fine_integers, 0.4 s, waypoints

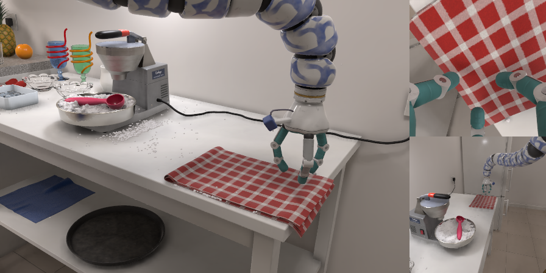R 571 -669 62, 1 0 -100, 86 51 1, 49, tips 0 -33 147, 28 16 147, -28 16 147. Camera -137 -893 406, 78 51 -36, 56 -83 3
57147,-66903,6199,15449,27296,60,4895,0,-3270,14675,2786,1602,14653,-2831,1615,14656

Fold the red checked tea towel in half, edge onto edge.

57009,-67253,6189,15674,27258,-41,4924,0,-3294,14681,2827,1614,14662,-2871,1627,14665
